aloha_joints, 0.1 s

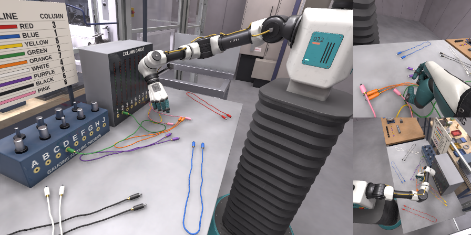R joints -2 68 84 109 -84 -64, 317 -472 91, -25 15 -96, 50 86 0, 10, tips 17 29 107, 18 66 108, 7 43 74, -10 40 66, -21 39 59. Torso joints 430. Base. Camera 917 93 515, -67 -56 -48, -67 74 8
[-0.034, 1.194, 1.461, 1.904, -1.473, -1.110, 0.11, 0.017, 0.029, 0.107, 0.018, 0.066, 0.108, 0.007, 0.043, 0.074, -0.010, 0.040, 0.066, -0.021, 0.039, 0.059, 0.430, 0.000, 0.000, 0.000]

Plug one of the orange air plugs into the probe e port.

[-0.005, 1.143, 1.459, 1.836, -1.600, -1.236, 0.11, 0.017, 0.029, 0.107, 0.017, 0.065, 0.108, 0.007, 0.043, 0.073, -0.010, 0.040, 0.066, -0.021, 0.039, 0.059, 0.430, 0.000, 0.000, 0.000]
